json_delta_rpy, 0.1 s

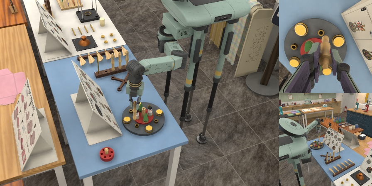R 637 450 191, 0 -1 -100, 85 -53 0, 18. Base. Camera 1093 1553 1430, -29 -66 -70, -92 38 2

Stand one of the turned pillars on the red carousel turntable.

{"arm": {"position": {"x": -1.9, "y": 3.3, "z": -3.5}, "rotation": {"roll": 0.1, "pitch": 0.2, "yaw": 0.5}, "grip": 0.00}}
